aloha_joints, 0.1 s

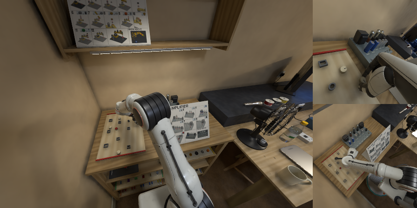R joints -21 33 95 -64 64 98, 690 103 851, 6 3 -100, 44 -90 0, 9, tips 22 44 177, 22 87 179, 9 62 101, -14 57 90, -30 56 81. Torso joints 465. Base. Camera 26 134 1545, 77 -21 -61, -27 -96 0
[-0.367, 0.572, 1.660, -1.123, 1.124, 1.706, 0.06, 0.022, 0.044, 0.177, 0.022, 0.087, 0.179, 0.009, 0.062, 0.101, -0.014, 0.057, 0.090, -0.030, 0.056, 0.081, 0.465, 0.000, 0.000, 0.000]

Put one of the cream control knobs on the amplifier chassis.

[-0.367, 0.572, 1.660, -1.123, 1.123, 1.706, 0.00, 0.021, 0.048, 0.176, 0.023, 0.084, 0.178, 0.009, 0.062, 0.098, -0.014, 0.058, 0.087, -0.030, 0.057, 0.079, 0.465, 0.000, 0.000, 0.000]
